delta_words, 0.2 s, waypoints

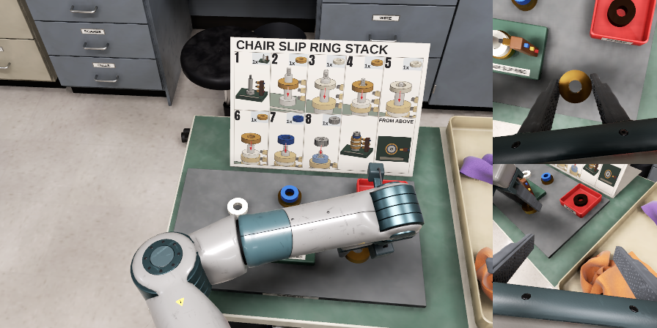R 418 822 458, -52 67 53, 82 23 52, 128. L 168 922 531, -7 95 32, 98 0 20, 50. Camera 1013, -4 78 63, 100 5 0

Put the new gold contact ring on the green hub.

R right 0 tipaway 0 L left 29 up 58 away 13 ccw 10 close 11
